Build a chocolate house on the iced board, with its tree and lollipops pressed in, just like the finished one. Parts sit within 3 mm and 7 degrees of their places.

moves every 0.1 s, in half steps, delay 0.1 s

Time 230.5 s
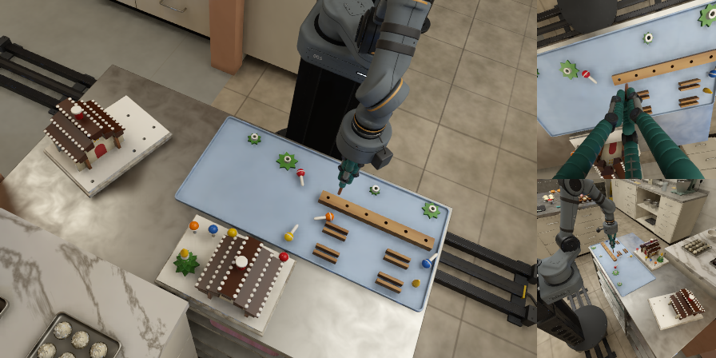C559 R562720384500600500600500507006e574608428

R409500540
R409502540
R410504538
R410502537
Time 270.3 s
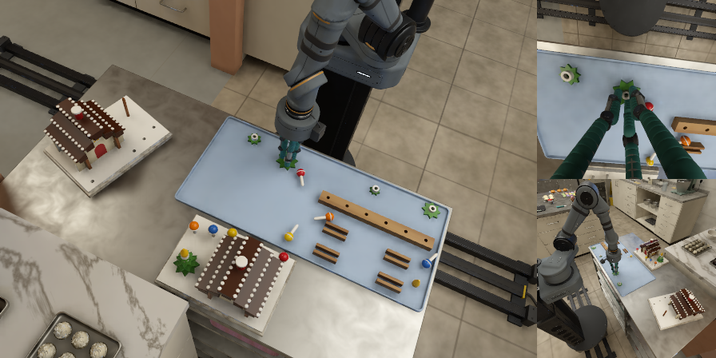C559 R535747414500600501591500543017e551618428

hold
hold
hold
hold
hold
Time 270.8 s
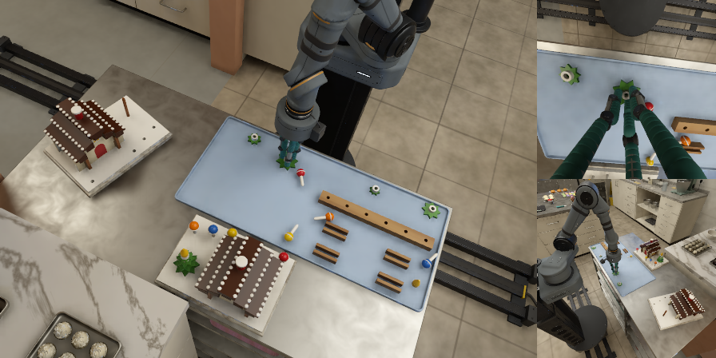C559 R535747414500600501591500543017e551618428

hold
hold
hold
R500490500
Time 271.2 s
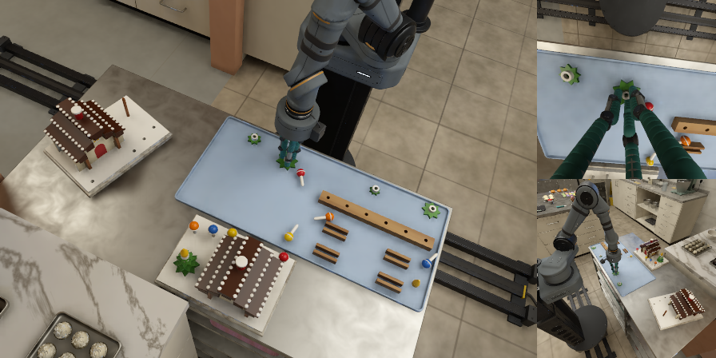C559 R535747414500600501591500543017e551618428

R500476498
R500454500
R496436501
R477438506500502500500
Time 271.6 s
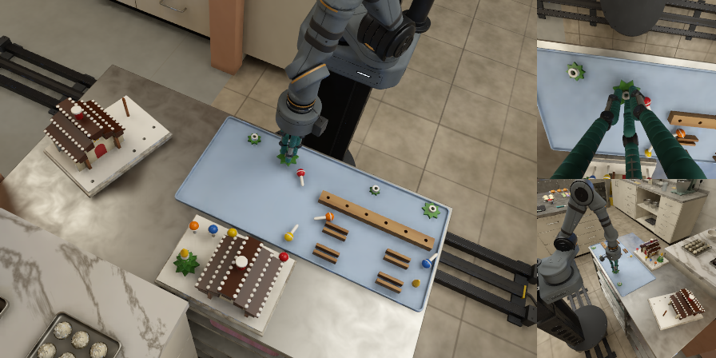C559 R535737414499600500591501543017e556612433

R453450510500506500500
R428466513500508498500
R413478519500508498500
R407486522500510500500
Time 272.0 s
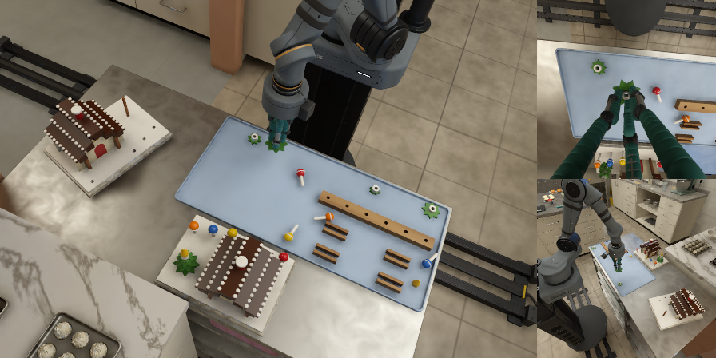C559 R521729417500600500592500538017e552609437

R408486524500510502500
R410484524502510502500
R408482526502510500500
R406484524500510500500e445514510
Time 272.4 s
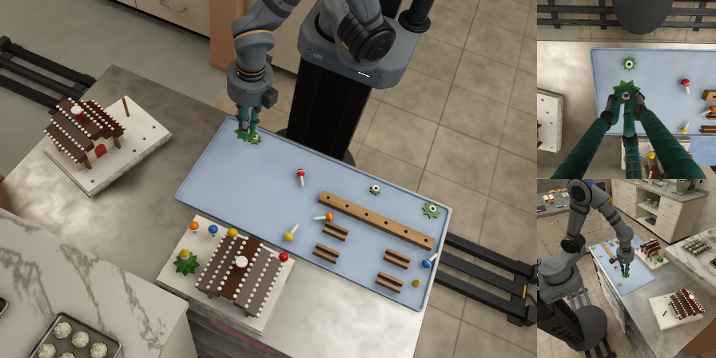C559 R504726422500600501595500532016e543610439

R407488522498510502500
R409488522500510502500
R409488520500508502500
R409488520500508502500
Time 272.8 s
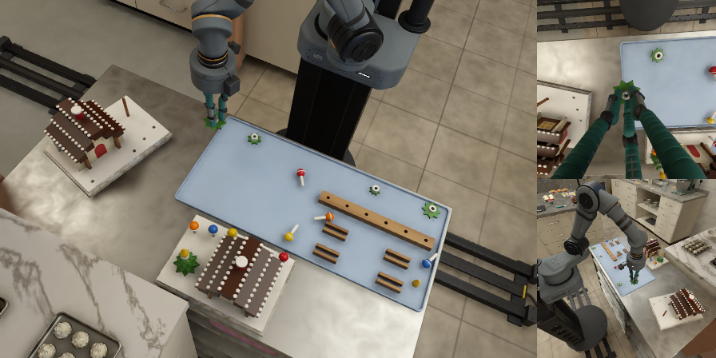C559 R481723427500600501597500524016e526614441

R407484522500510502500
R409482522500510502500
R411484522500510502500
R413486523500510502500
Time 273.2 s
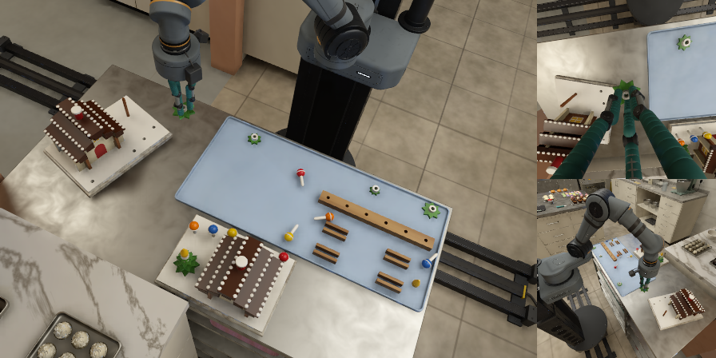C559 R464719431500600501598500518016e516617443

R413484523498510502500
R409482522498508502500
R407484522500508502500
R409490522500508502500
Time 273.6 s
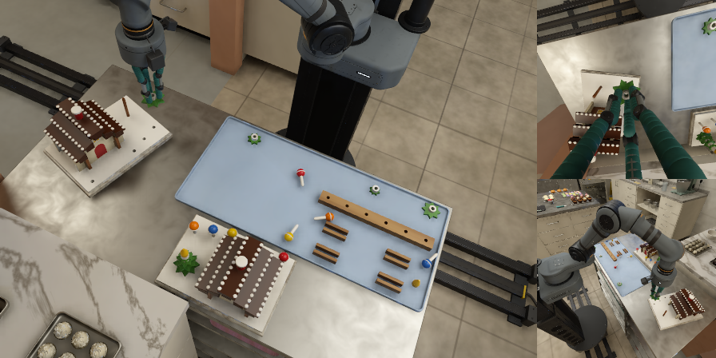C559 R445716436500600501599500511016e501622447

R412498525498508502500
R429518524
R448536519
R474538509500500502500
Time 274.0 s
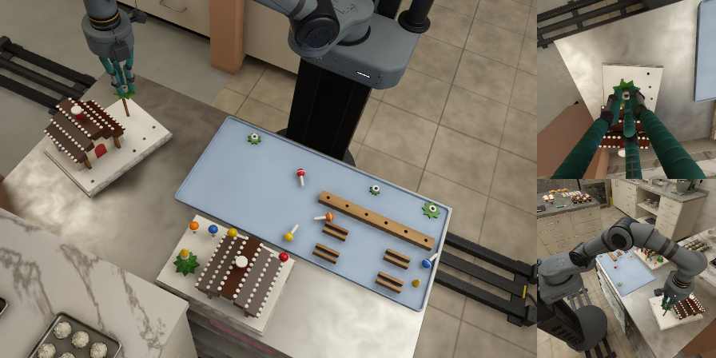C559 R428718441500600500600500507016e485631452

R494530501
R502516500
hold
hold
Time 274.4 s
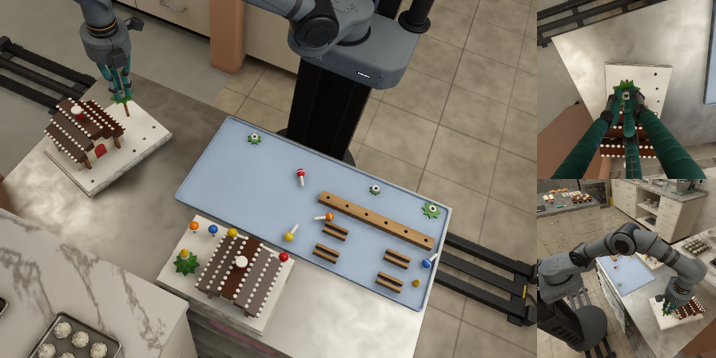C559 R426723442500600500600500507016e482635452

hold
hold
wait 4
R500504498
R503506496
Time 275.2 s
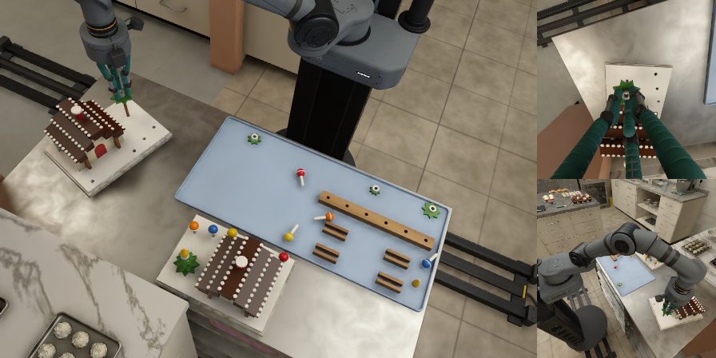C559 R426723442500600500600500507016e482635452

R503506496
R502506498
hold
hold
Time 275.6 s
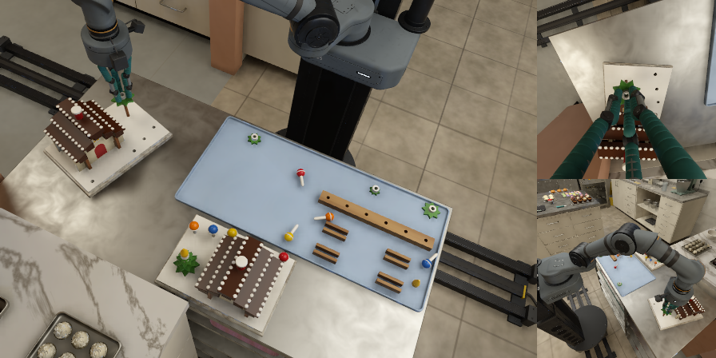C559 R426724442500600500600500507016e482635452

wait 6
R500500502
R500502502
hold
hold
hold
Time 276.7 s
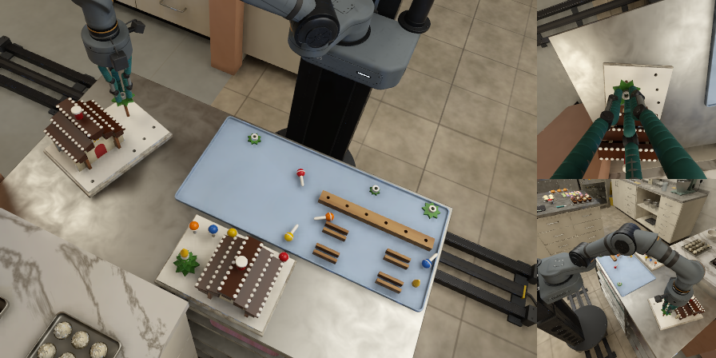C559 R426724442500600500600500507016e482635452

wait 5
R500504500e501510496
R500508502
R500510500
R500510500
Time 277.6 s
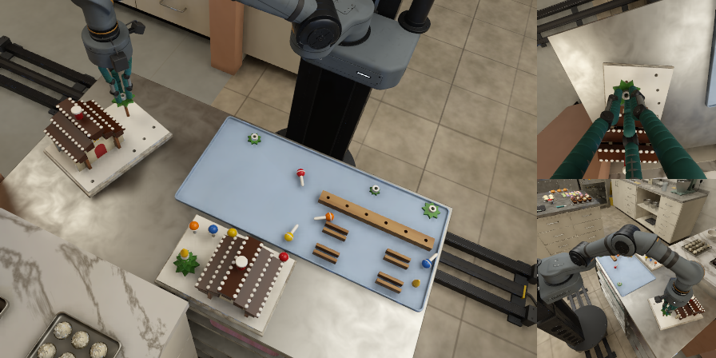C559 R426726442500600500600500507016e482637451

R500508500
hold
hold
hold
hold
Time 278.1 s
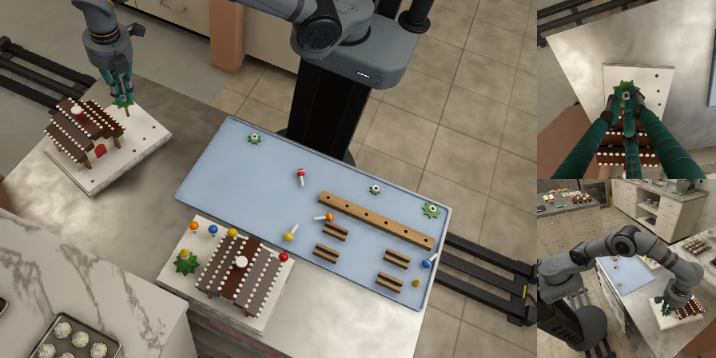C559 R426727442500600500600500507016e482637451

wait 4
R500504500
R502510500
R502514500
R500516500
R500516500
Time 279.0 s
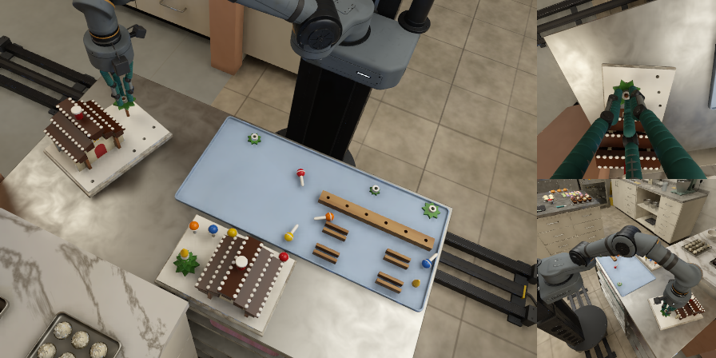C559 R426729442500600500600500507016e482638451

R500514498
hold
hold
hold
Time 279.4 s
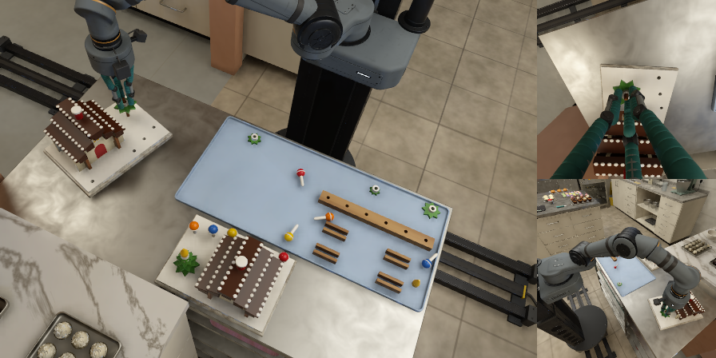C559 R426731442500600500600500507016e482639451

hold
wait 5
R500506500
R500512500
R500516500
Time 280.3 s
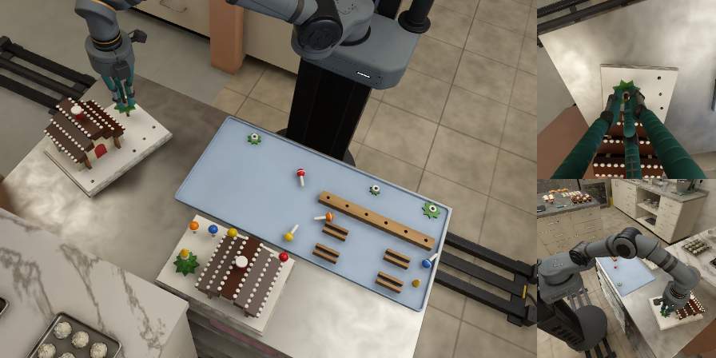C559 R426732442500600500600500507016e481640451

R500516500
R500516502
R500514502
R500508502
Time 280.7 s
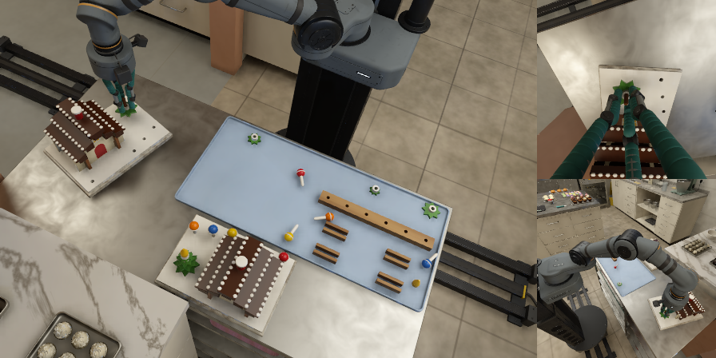C559 R426735442500600500600500507016e481641451

hold
R500500500
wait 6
R500506500
R500510500
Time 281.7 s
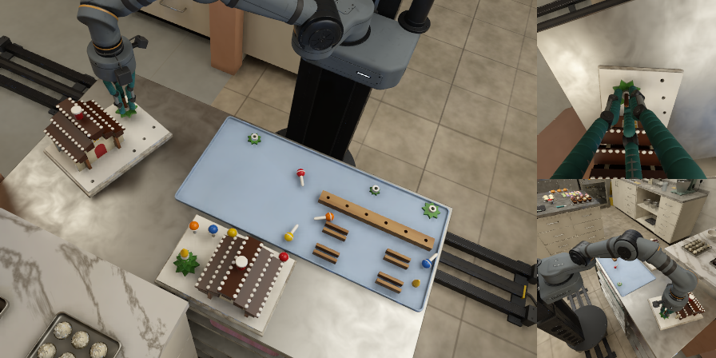C559 R426737442500600500600500507016e481642451

R500514498
R500516498
R500516500
R500514502
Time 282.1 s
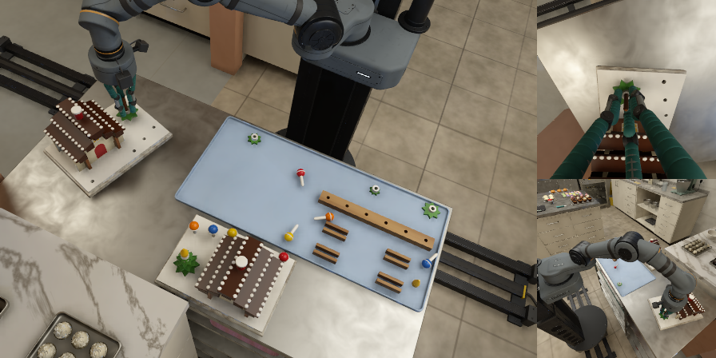C559 R426739442500600500600500507016e480643450

R500512502
R500510500
R500506498
hold
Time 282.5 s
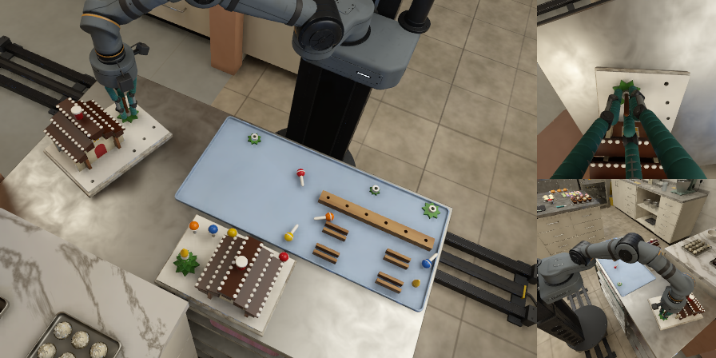C559 R426742442499600500600500507016e480644450

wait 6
R500504498500500500514
hold
hold
R500500500
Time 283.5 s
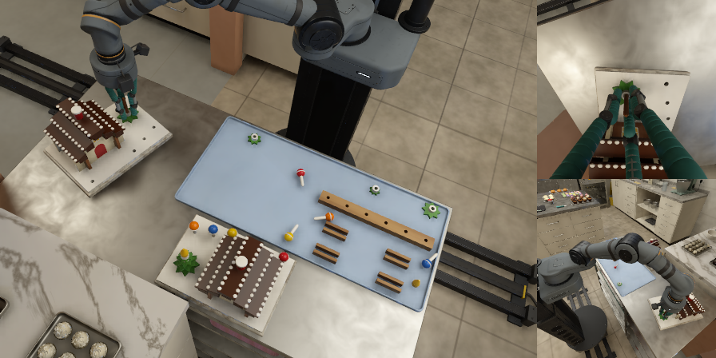C559 R426742442500600500600500507022e480644450

hold
hold
hold
hold
R500490500
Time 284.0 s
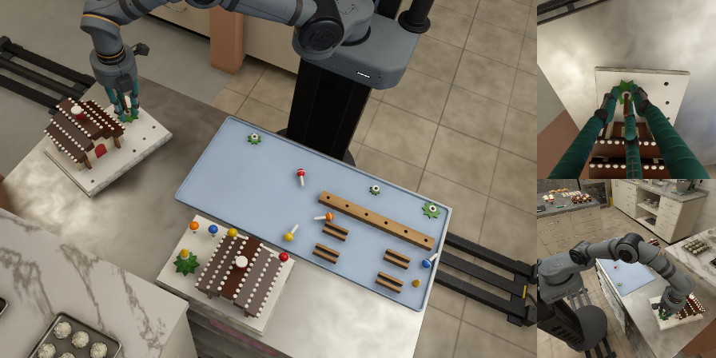C559 R426742442500600500600500507030e480644450

R500476500
R498450500
R498428502
R500414500
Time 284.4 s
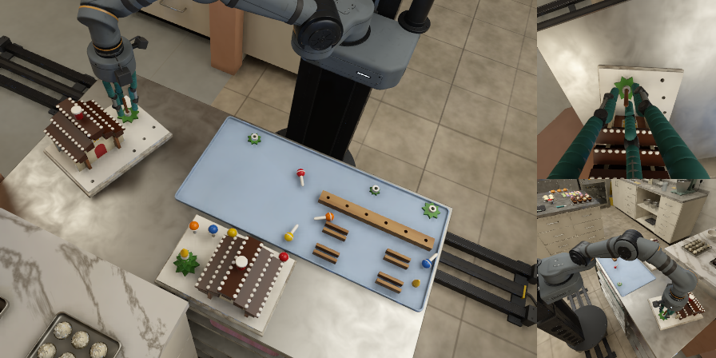C559 R426732442499600500600501507031e481639451

R509414497
R534438490500502498500
R564470483500504498500
R584494475
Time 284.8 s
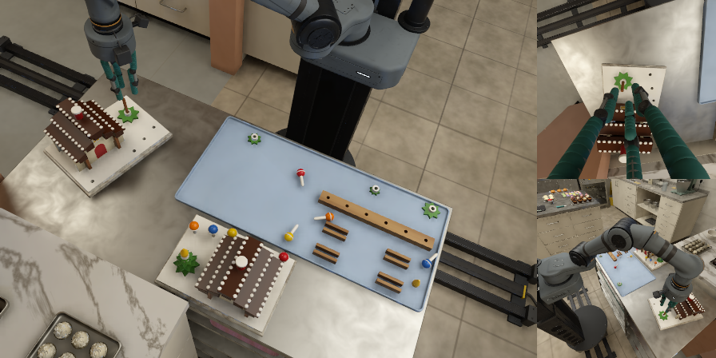C559 R431719441499600500600501506031e486632451

R593504470502504500500
R595506470502506498500
R594504472500506498500e575474477
R594504472500504498500
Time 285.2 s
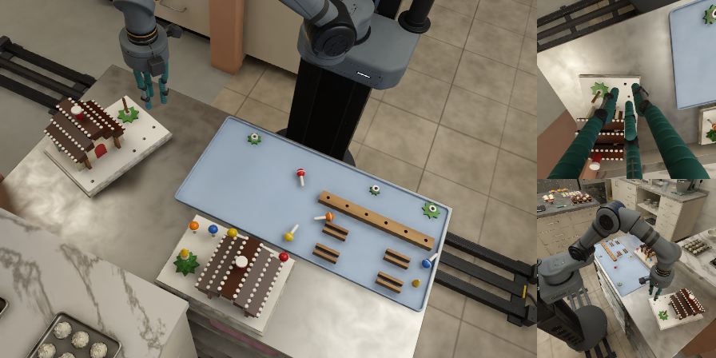C559 R453720434499600500600501502031e506621445

R599506471500504498500
R597506471500504498500
R594504472500504498500
R594504472502506498500
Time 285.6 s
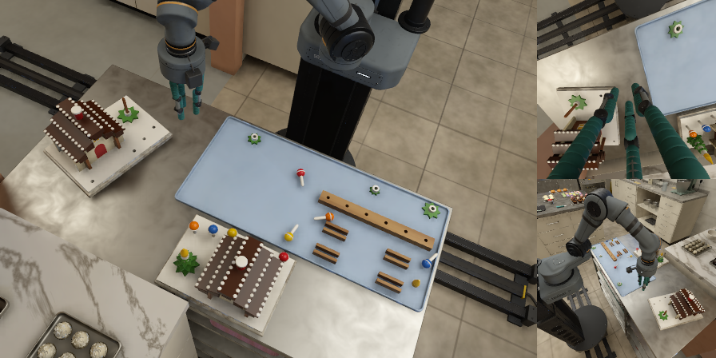C559 R474721428499600500600501499031e523616442

R594504472502506498500
R595504470500504498500
R593504470500504498500
R595504470500504498500
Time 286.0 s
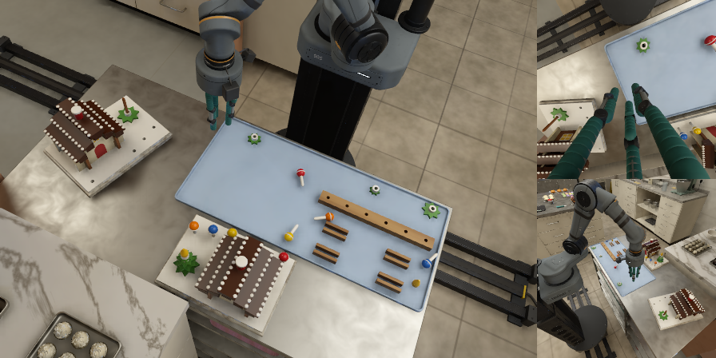C559 R492722422499600500600501495031e534612440

R599502471500504498500
R599502471500504498500
R599502471500506498500
R596504473
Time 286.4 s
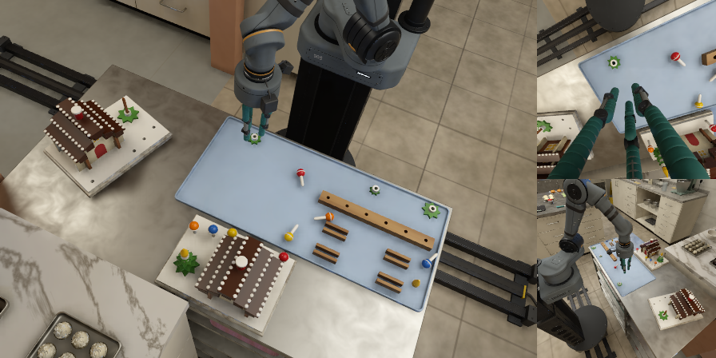C559 R515722415499600500600501491031e553609439

R594504472500504498500
R592504472500504498500
R592504472500504498500
R592504472500504498500
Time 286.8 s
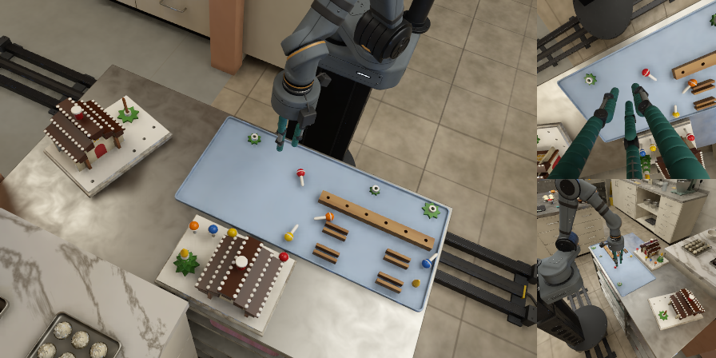C559 R536723409499600501599501488031e565607438

R594502472500506500500
R595504470
R593504468498504498500
R591504468498504498500e551508497
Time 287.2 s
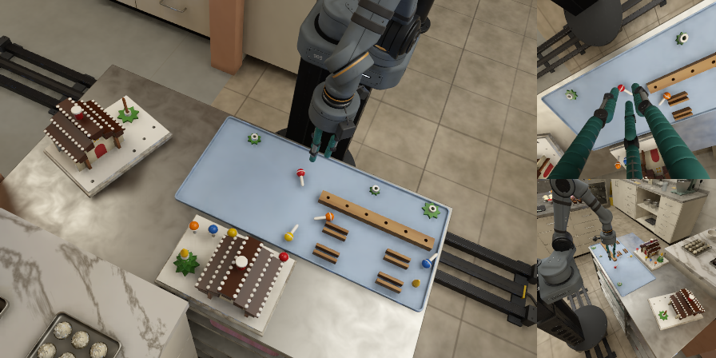C559 R556724403499600501599501484031e577607437

R591504470498506498500
R594504472
R595504470500504500500
R593504470500504500500
